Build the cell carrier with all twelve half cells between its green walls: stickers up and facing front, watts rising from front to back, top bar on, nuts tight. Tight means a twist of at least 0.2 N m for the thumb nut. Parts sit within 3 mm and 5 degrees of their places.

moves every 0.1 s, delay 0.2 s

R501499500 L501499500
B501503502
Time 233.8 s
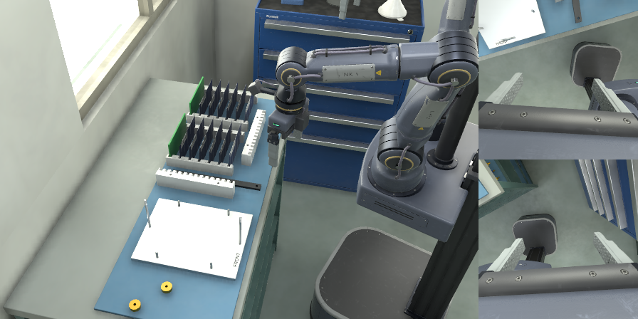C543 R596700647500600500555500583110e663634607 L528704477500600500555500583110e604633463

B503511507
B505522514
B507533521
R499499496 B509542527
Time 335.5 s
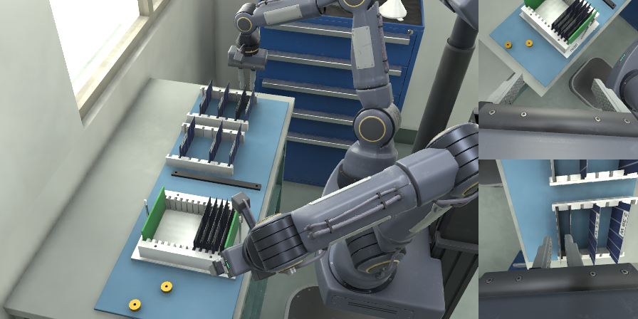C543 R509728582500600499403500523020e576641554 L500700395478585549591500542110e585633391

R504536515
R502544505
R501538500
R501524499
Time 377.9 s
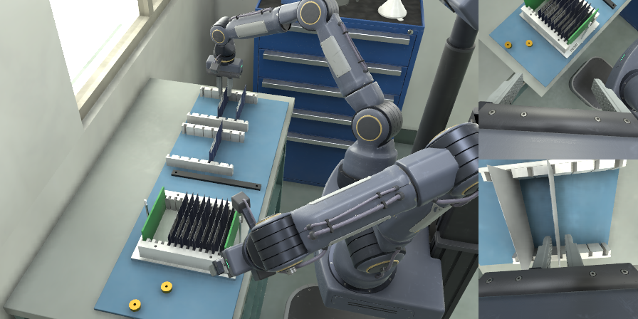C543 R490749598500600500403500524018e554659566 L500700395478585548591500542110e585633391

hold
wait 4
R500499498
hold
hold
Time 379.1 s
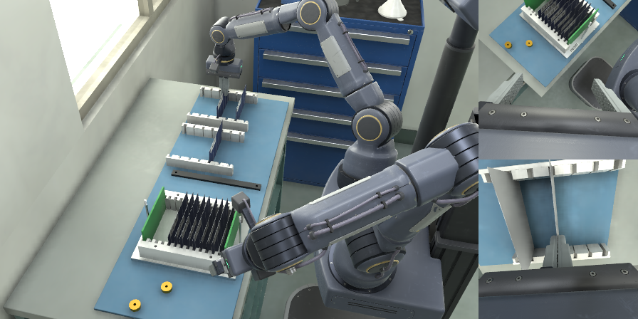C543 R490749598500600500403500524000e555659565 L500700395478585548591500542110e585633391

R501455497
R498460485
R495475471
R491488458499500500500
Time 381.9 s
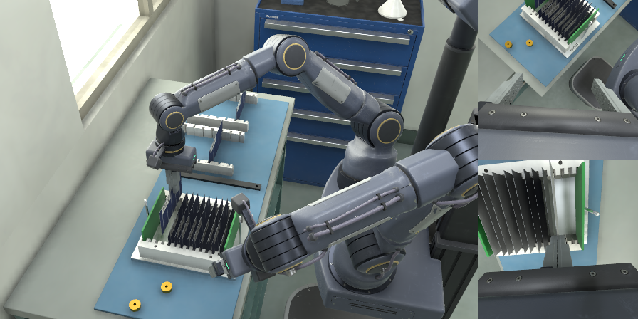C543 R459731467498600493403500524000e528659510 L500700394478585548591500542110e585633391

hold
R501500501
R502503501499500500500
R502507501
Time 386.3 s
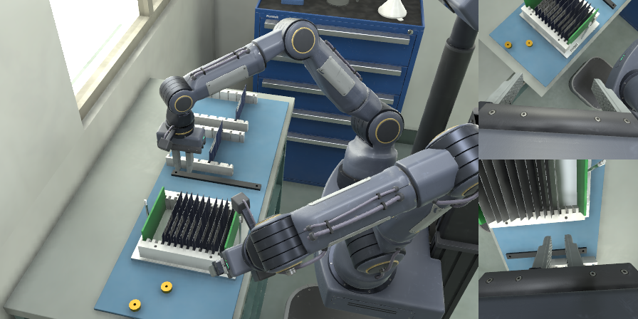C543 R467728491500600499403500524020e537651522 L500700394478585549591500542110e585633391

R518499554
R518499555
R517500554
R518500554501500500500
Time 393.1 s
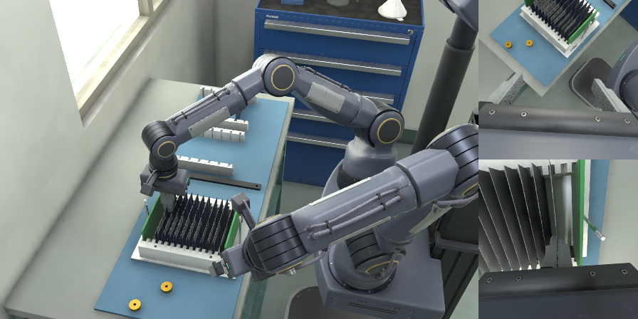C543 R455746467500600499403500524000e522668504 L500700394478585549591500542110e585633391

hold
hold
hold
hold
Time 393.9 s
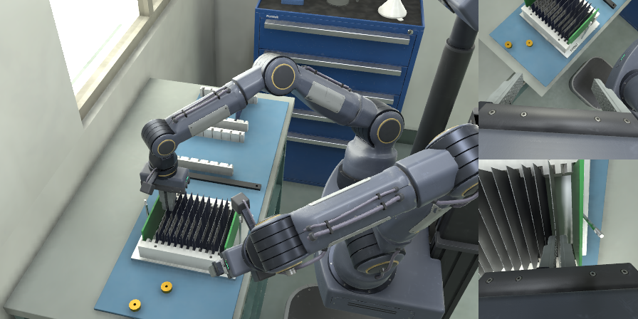C543 R455742467500600499403500524006e523667505 L500700394478585549591500542110e585633391

R508465517
R513480531
R516490544
R519496551
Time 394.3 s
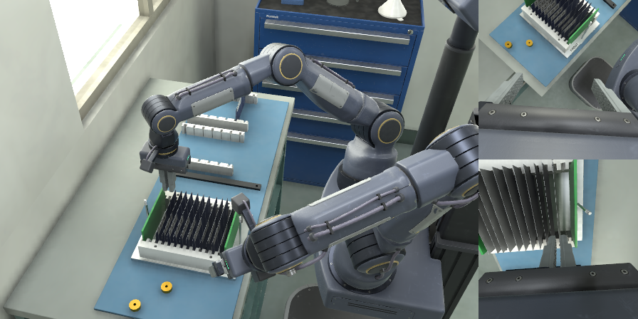C543 R458729474499600499403500524008e528659510 L500700394478585549591500542110e585633391

R520499552
R521499554
R521499554
R521500552
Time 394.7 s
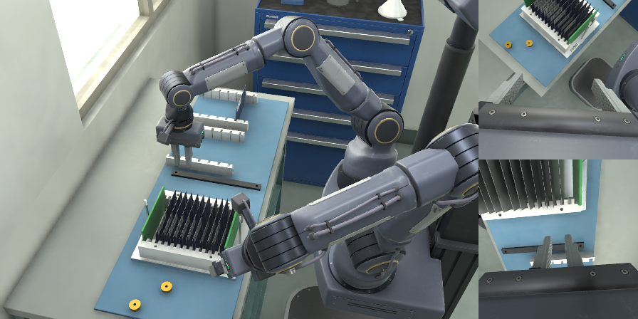C543 R466728496499600499403500524020e538650525 L500700394478585549591500542110e585633391

R521500553
R520499552
R520499553
R521499553
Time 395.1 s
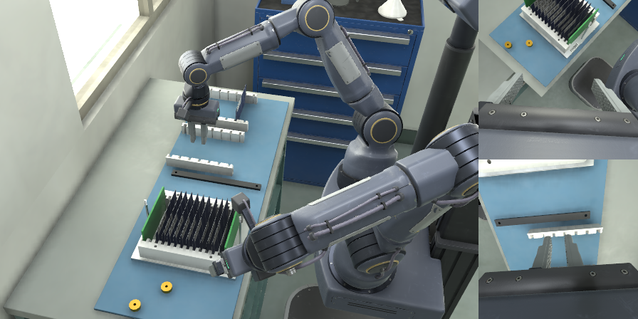C543 R475728519499600499403500524020e548645537 L500700394478585549591500542110e585633391

R521499553
R520499554
R520500551
R520500552
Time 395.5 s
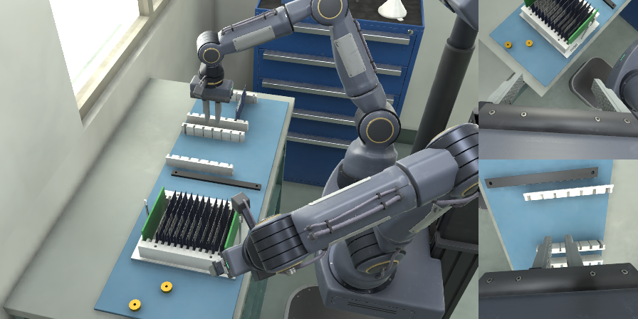C543 R484728541499600499403500524020e558643546 L500700394478585549591500542110e585633391

R520499551
R521499553
R520499553501500500500
R520500552
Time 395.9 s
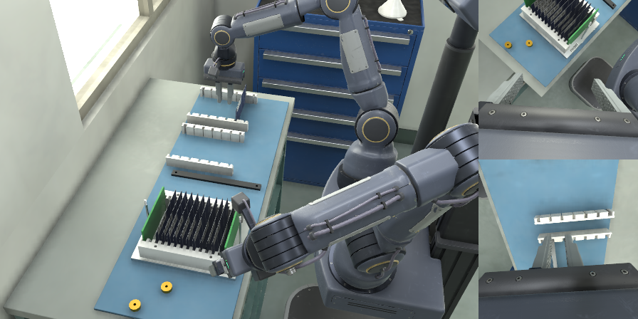C543 R493728564500600499403500524020e566643551 L500700394478585549591500542110e585633391

R520499551
R520501550
R516510541
R512522530
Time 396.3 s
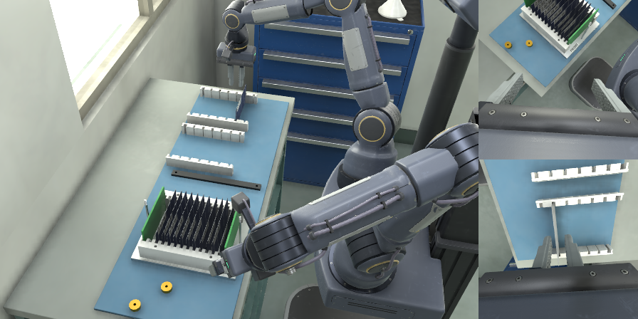C543 R501728586500600500403500524020e569644556 L500700395478585549591500542110e585633391

R506535515
R502543504
R501538500
R501525499
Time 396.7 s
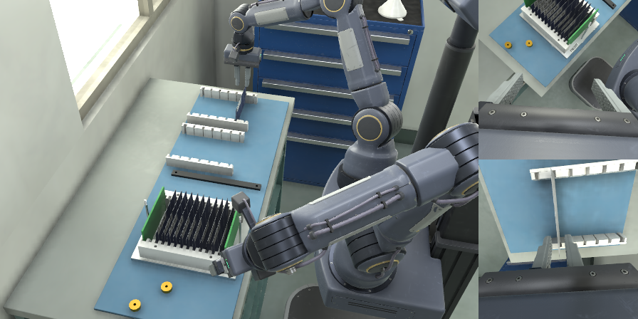C543 R504742594500600500403500524020e566649561 L500700395478585548591500542110e585633391

R501511499
hold
hold
R501499499500500500480
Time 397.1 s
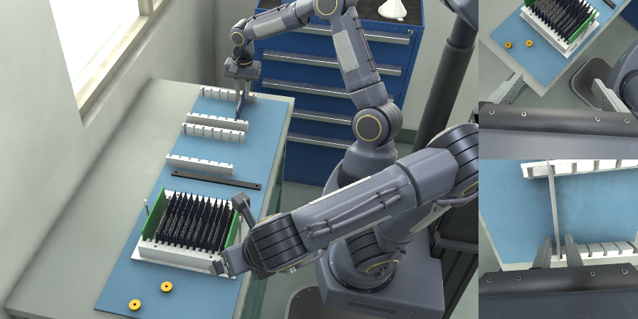C543 R504749594500600500403500524020e564651563 L500700395478585548591500542110e585633391

hold
hold
hold
hold
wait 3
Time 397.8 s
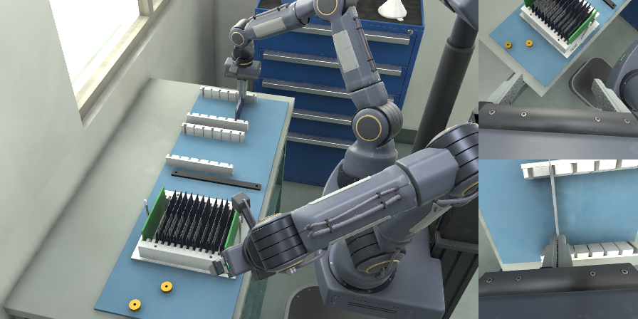C543 R504749594500600500403500524000e564651563 L500700395478585548591500542110e585633391

hold
hold
hold
R501499499
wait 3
R500491499
R500480499
R500465498
R499454495
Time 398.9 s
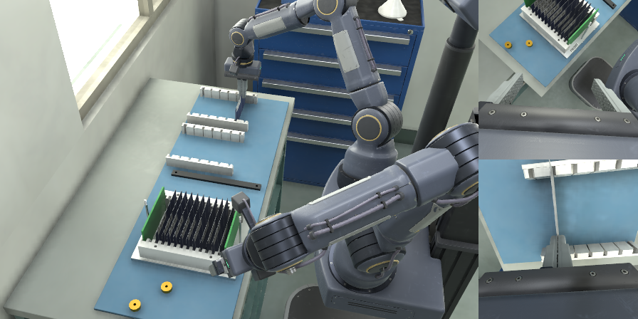C543 R504747594500600500403500524000e566649562 L500700395478585548591500542110e585633391

R495452484
R490457472
R485468461499500500500
R483478455
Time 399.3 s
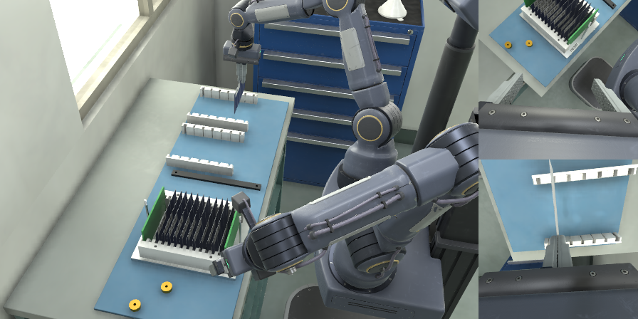C543 R502729589499600500403499524000e570644556 L501700395478585548591500542110e585633391

R481486450499500500500
R481491449499500500500
R480496448
R480499449498500500500
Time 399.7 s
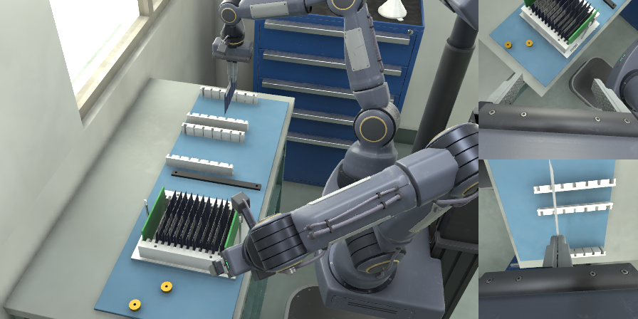C543 R494720570499600499403500524000e567642551 L500700395478585548591500542110e585633391

R480500448
R481499448
R481499448499500501500
R480499450
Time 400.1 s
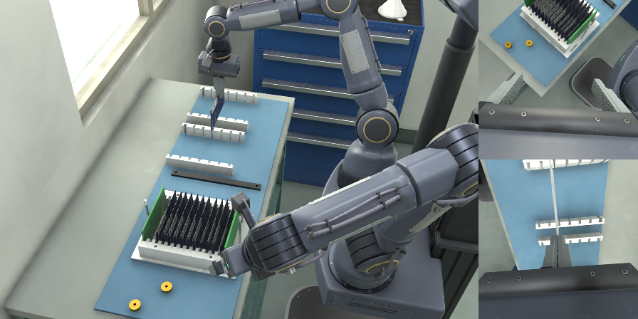C543 R485719547500600497403500524000e560642546 L500700395478585548591500542110e585633391

R480499450498500501500
R480499449
R481499448
R481500449499500500500
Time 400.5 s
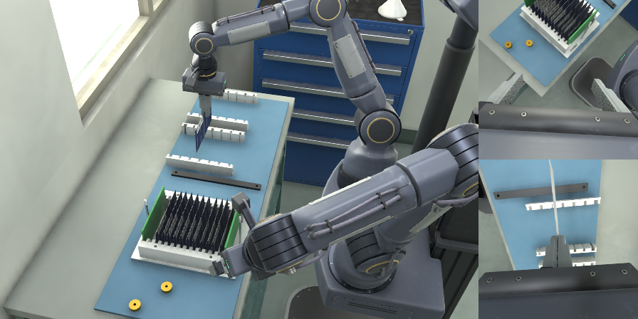C543 R475719525499600495403500524000e550645539 L500700394478585548591500542110e585633391

R480500448
R480499449499500501500
R481499450498500501500
R481500449
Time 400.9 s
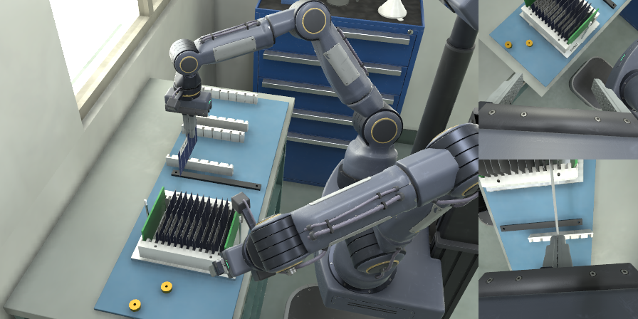C543 R466719503499600495403500524000e539650528 L500700394478585548591500542110e585633391

R480501450
R481504452499500501500
R484515457
R488525468499500501500
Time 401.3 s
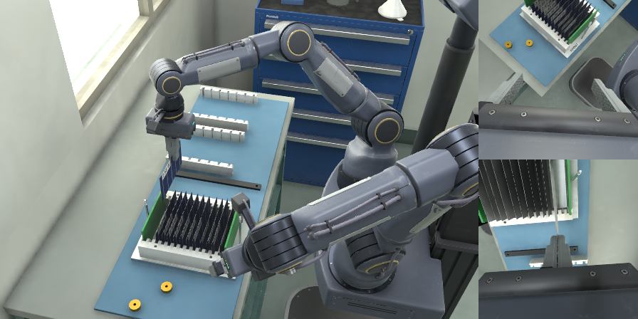C543 R456720481499600493403500524000e528659513 L500700394478585548591500542110e585633391

R493526482
R498520494
R501511500
hold
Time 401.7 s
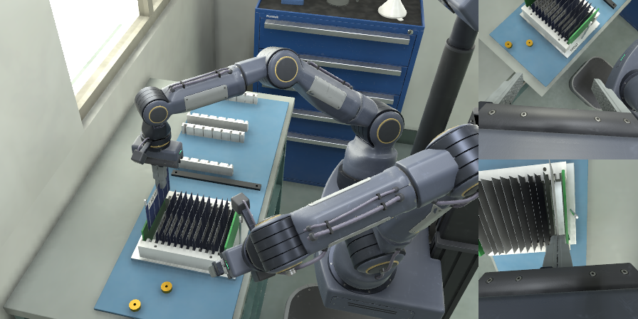C543 R451729469498600492403500524000e523666507 L500700394478585549591500542110e585633391

hold
hold
hold
R502499502
hold
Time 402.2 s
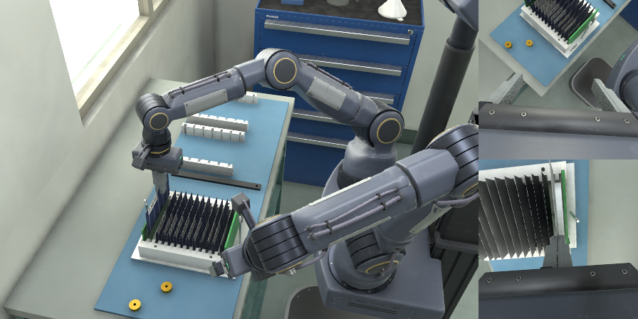C543 R451731469498600492403500524000e523666507 L500700394478585549591500542110e585633391

hold
hold
R501503500
R501506500
R501508501
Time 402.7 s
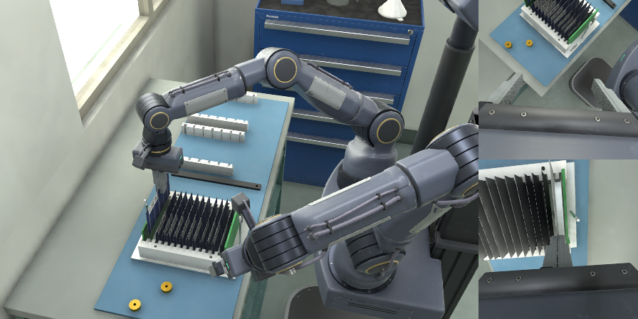C543 R451731469498600492403500524000e523666507 L500700394478585549591500542110e585633391

R501507501
R502507502
R502507503
R501508502501500500500
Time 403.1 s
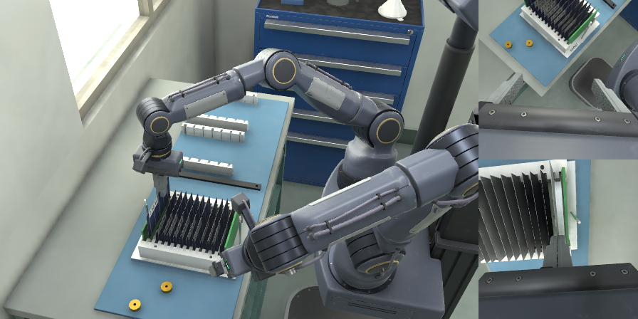C543 R451735469498600492403500524000e523666508 L500700394478585549591500542110e585633391

R501510500503500499500
R501514498505500499500
R501517498505500499500
R500516499503500499500
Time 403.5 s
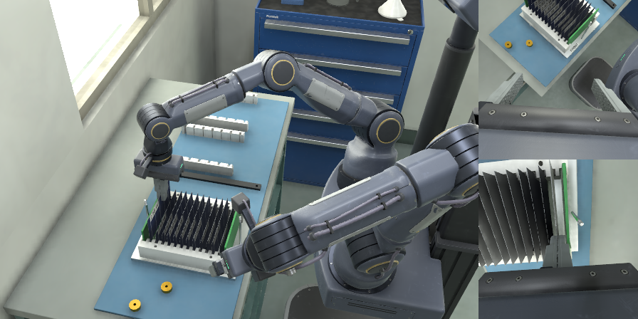C543 R451739469499600495403500524000e522669506 L500700394478585549591500542110e585633391

R500513500
R501508500
hold
hold
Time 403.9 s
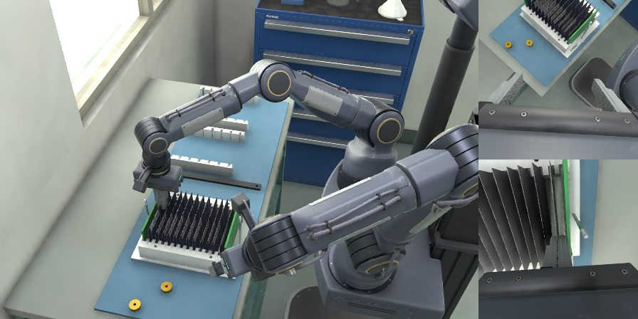C543 R451746468500600499403500524000e520672504 L500700394478585549591500542110e585633391

R501499501500500500510
R501499501500500500507
hold
hold
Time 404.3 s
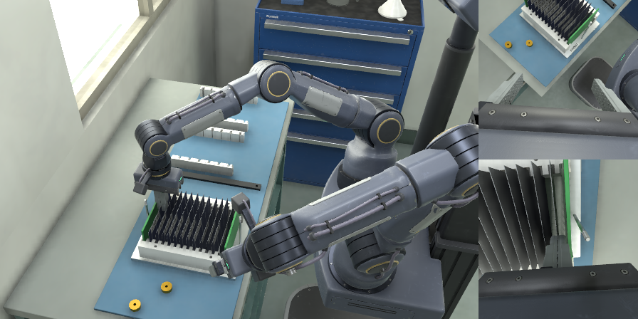C543 R451746468500600499403500524008e520672503 L500700394478585549591500542110e585633391

hold
hold
hold
hold
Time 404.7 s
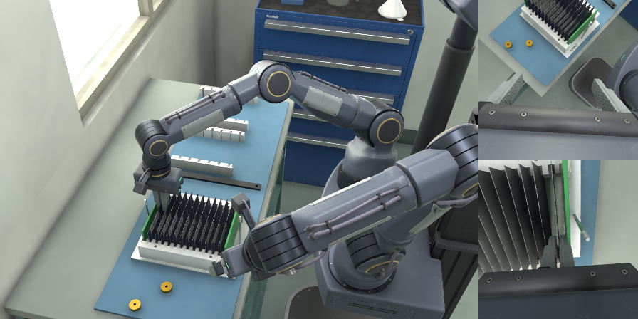C543 R451746468500600499403500524004e520672503 L500700394478585549591500542110e585633391

R502490501
R502479501 L501499502500500500460
R503465503 L500499509500499499460
R505455508500500500540 L499500519499497497460
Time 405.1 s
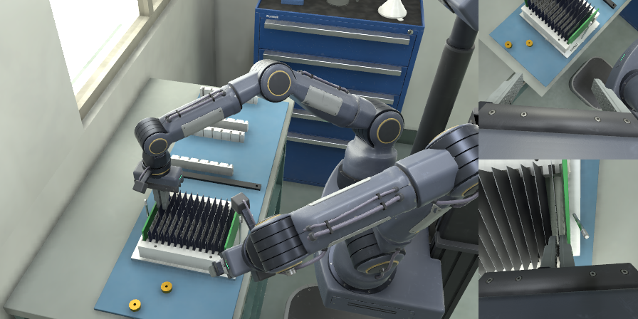C543 R451742468500600499403500524004e521671503 L500700394478585549591500542110e585633391

R512456521500500500540 L497500534498494495500
R519467534500500500540 L494499545498491493460e499500501
R524482544500500500540 L493499551497490492460e493499500
R526493548500500500529 L493500553497490492460
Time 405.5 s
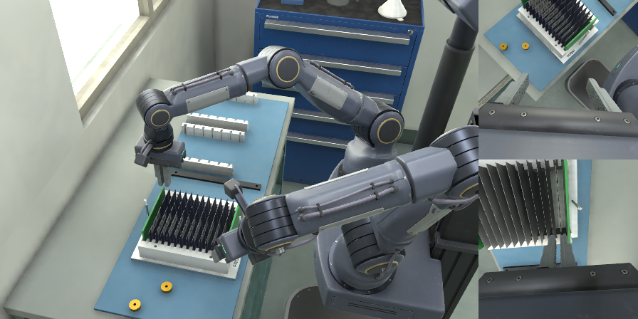C543 R456725477500600499403500524021e527660510 L498701408481587545587494549078e586633391

R527498550 L493500555497490492463
R527499549 L493500554497489492500
R527500549 L492500554497489492500
R527500549 L493500554498489492500
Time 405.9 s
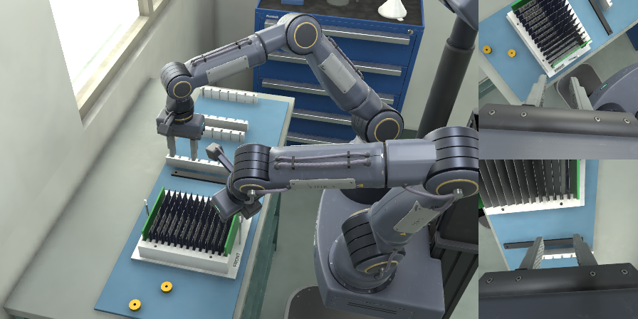C543 R467724498500600499403500524050e539649526 L495701431486592537577487563028e578633389

R528499550 L493499555497488493500
R528499550 L493499554497488493500
R526499549 L492500553497489493500
R527499550 L492500554496488493500
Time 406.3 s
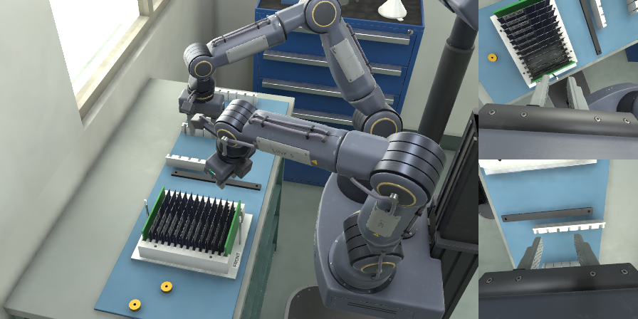C543 R479724519499600499403500524050e553643538 L492701454491595530563482575028e557634387

R527499550 L492500554496488494500
R527499548 L493501553496488494500
R528499549501500500500 L493504553496488494500
R527500549 L493509552496489494500
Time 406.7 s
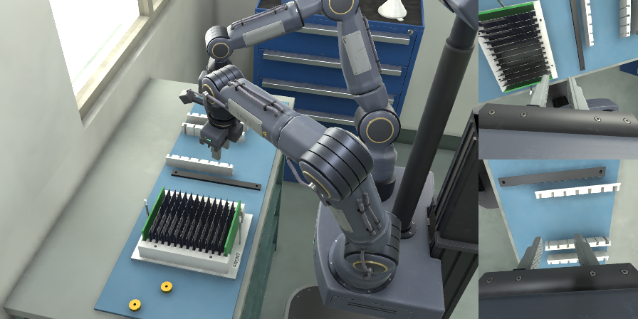C543 R491724540500600499403500524050e565640545 L488701478496597522547482586028e533639399

R526499547 L494517548496489495500
R525499544 L494526544496490496500
R519499533 L495536536497492497500
R512499521 L496544527498494498500
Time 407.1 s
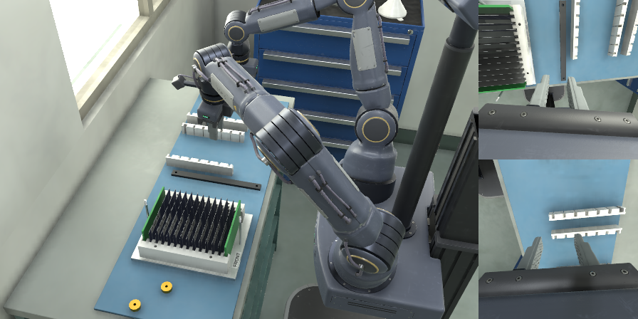C543 R502724561499600500403499524050e576638549 L486709500501599515531486594028e519646421

R506499509 L497550518499495498500
L498552511499497499500e483520515
L500554505
R501499499 L501549500
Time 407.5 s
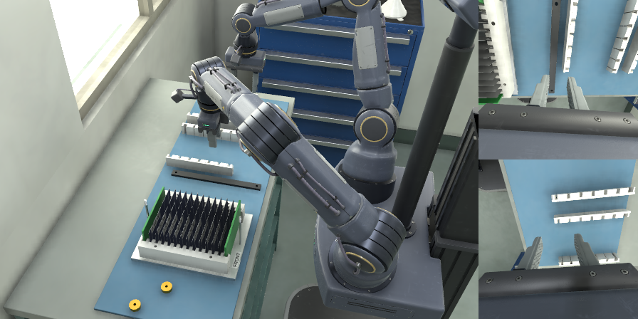C543 R506724567500600500403500524050e578638549 L484730510503599511524488596028e512654432

L501538498
L501525498
L500511499
hold
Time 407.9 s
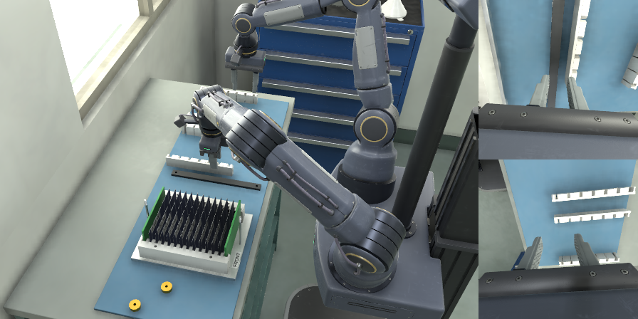C543 R506724567500600500403500524050e578638549 L484747510503599511524488596028e508660435

hold
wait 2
R500499498
R500499497 L500498498
hold
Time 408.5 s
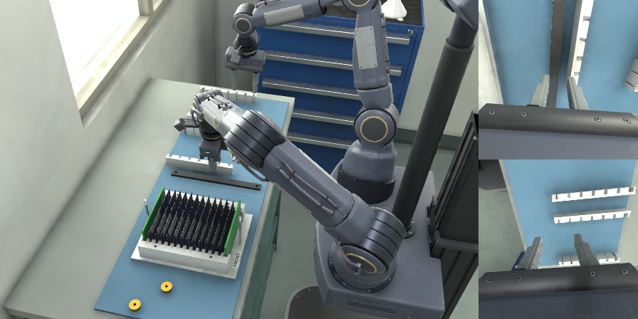C543 R506724567500600500403500524050e577638549 L484748510503599511524488596028e507660435

hold
hold
L501508499
L501517499
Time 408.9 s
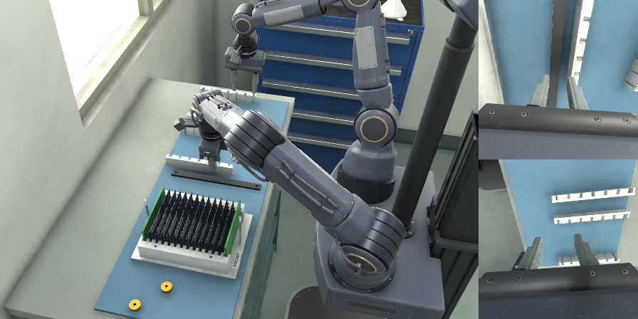C543 R505724567500600500403500524050e577638549 L484748510503599512524488596028e507660435

L501525499
L501528499
L501525499
L501518499
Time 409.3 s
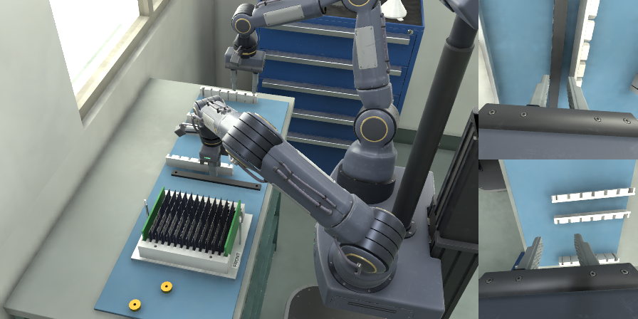C543 R505724567500600500403500524050e577638549 L484756510503599511524488596028e505663437

L500509498
hold
L501499499
L501499499500500500472
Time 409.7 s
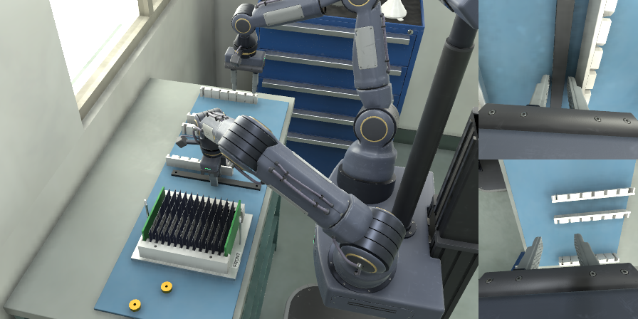C543 R505724567500600500403500524050e577638549 L484763510503599511524488596028e504666439

hold
hold
hold
hold
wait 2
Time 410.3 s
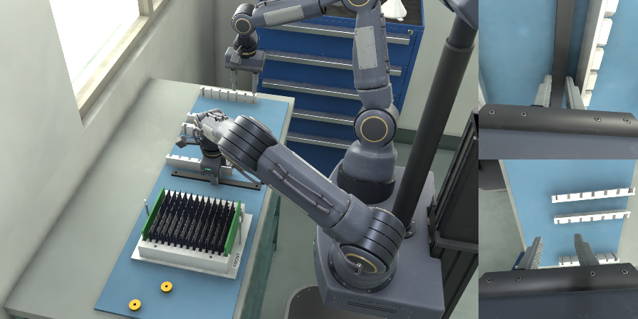C543 R505724567500600500403500524050e577638549 L484763510503599511524488596020e504666439

hold
L501491499
L501481499e502495493
R501499498 L500466497
L499455493
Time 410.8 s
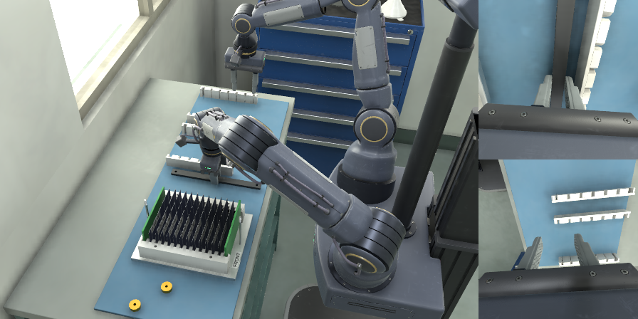C543 R505724567500600500403500524050e577638549 L484759510503599511524488596020e505664437

L498448487
L497450480
L494457469
L492467460499500500500
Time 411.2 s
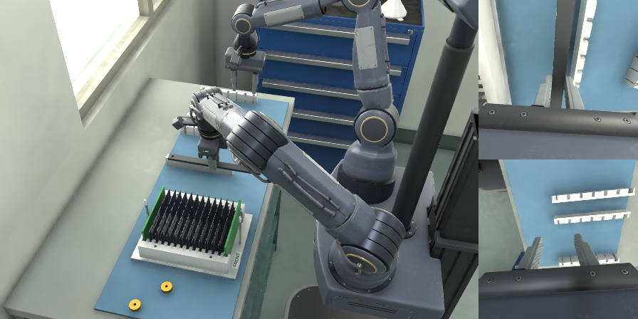C543 R505724567500600500403500524050e577638549 L483739505503599512524488596020e510655429

L490478452
L489487448499500500500e508491464
L489494446499500500500e508493465
L489499447498500500500e510494468
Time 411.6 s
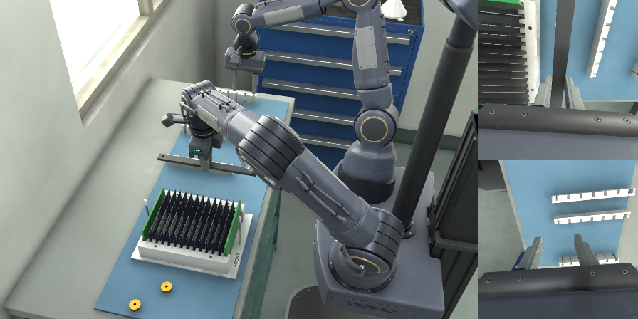C543 R505724566500600500403500524050e577638549 L478729486503599511524489596020e515649414

L490501448e511496472
L490502450e511497474
L493503463499500500500e507498483
L496504477e503500491
